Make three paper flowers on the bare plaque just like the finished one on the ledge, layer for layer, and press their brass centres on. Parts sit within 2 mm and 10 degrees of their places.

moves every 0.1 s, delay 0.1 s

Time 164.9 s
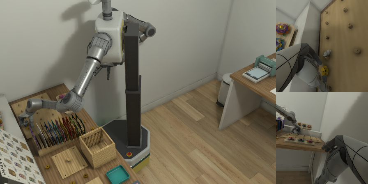C538 R422823715466578448413453488104t509490633i525612635m506613635r489613631e522745780 L307834575499596472591489460021t515475622i517424624m507453580r489457571e405751545

L500504500
hold
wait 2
Lt501496500i501504500
L501499500t501493500i501508500
Lt502490500i501510500
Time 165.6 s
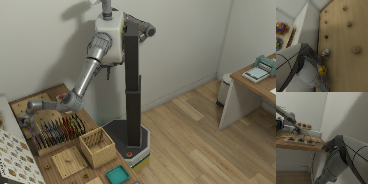C538 R422823715466578448413453488104t509490633i525612635m506613635r489613631e522745780 L307835575499596472591490460020t516475622i517425624m507453580r489457571e405752546

Lt501495500i501506500
Li500503499
Lt500497499i500504498m500500498r500499498
Lt501497500i500502500m500500501r500500501
Lt500498499i500502499m499500500r499500500
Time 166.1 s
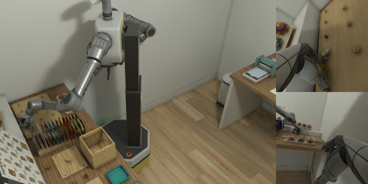C538 R422823715466578448413453488104t509490633i525612635m506613635r489613631e522745780 L307835575499596472591490460007t517466622i518434623m507453579r489457570e405752546

Lt500498500i500502500m500500498r500500498
Lt500500501i500500501m500499501r500500501
L501497501t500498500i500502500m500499500r501500500
L501495501t500497499m500500498r500500499
L501493501t500499500i500499500m500500501r500500501
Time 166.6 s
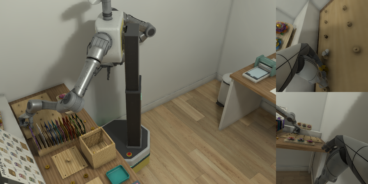C538 R422823715466578448413453488104t509490633i525612635m506613635r489613631e522745780 L307835575499596472591490460003t517464622i519436624m507453579r489457571e405752546

L501491501t500501500
L501492500
L501495500
hold
hold
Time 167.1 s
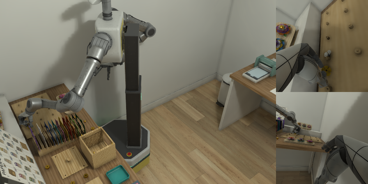C538 R422823715466578448413453488104t509490633i525612635m506613635r489613631e522745780 L307832575499596472591490460003t517463622i519435624m507453580r489457572e405750545

L501503501t500502500i500498500
L501505501t499506500i499494500
L501504501t499509500i499491500
L501501500t498511501i498490500
Lt498511501i498490500
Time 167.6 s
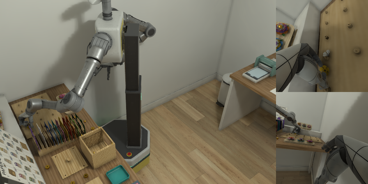C538 R422823715466578448413453488104t509490633i525612635m506613635r489613631e522745780 L307834575499596472591490460011t517469622i518429624m507453580r489457572e405751546

L501498500t499509500i499492500
L501494500
L501490499
L501487500
L501487501
